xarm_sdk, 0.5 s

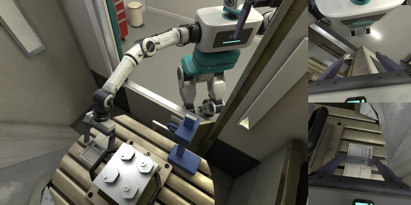R 542 -774 24, 37 -34 -87, -67 -74 0, 128. L 303 -37 354, 0 0 -100, 0 100 0, 128. Camera 865 -552 732, -60 9 -80, 18 98 -2
right.set_servo_cartesian([542.0, -774.5, 23.6, -179.9, -30.1, -42.1])
right.set_gripper_position(848)
left.set_servo_cartesian([302.8, -37.0, 354.0, -180.0, 0.0, -180.0])
left.set_gripper_position(850)

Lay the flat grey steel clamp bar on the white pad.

right.set_servo_cartesian([525.4, -761.0, 75.3, -180.0, -30.1, -42.2])
